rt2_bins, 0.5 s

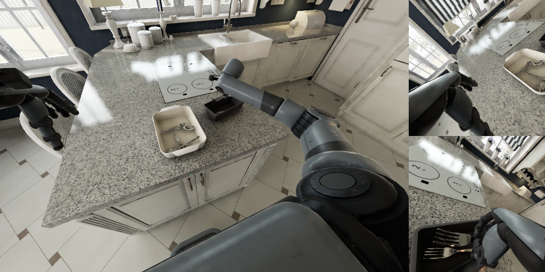R 696 -393 113, 0 1 -100, 84 -54 -1, 0, tips 17 37 107, 24 51 109, 6 45 64, -13 42 58. L 469 199 319, 0 0 -100, -100 0 0, 96, tips 17 13 122, 29 -106 123, 6 -107 125, -18 -107 121. Camera 122 -30 556, 60 -25 -76, -38 -92 0

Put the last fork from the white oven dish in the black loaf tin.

0 128 130 104 138 132 128 255 128 128 128 128 129 129 128 127 129 128 128 129 128 128 128 128 128 128 0 128 128 128 128 128 128 128 128 128 128 128 128
